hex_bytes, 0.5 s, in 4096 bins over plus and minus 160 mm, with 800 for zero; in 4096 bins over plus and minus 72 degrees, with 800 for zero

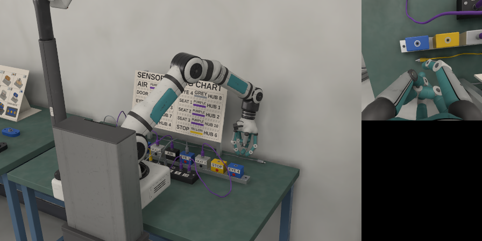R 235 932 1753, -19 95 -24, 0 24 97, 25, tips 0 23 110, 14 -4 147, -16 -18 82, -8 12 147, -24 -7 147. Base. Camera 1034, -1 40 91, 100 3 0

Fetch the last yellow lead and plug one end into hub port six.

800800800800800800D118008008008337F38008008008007DA826800800800800800800800
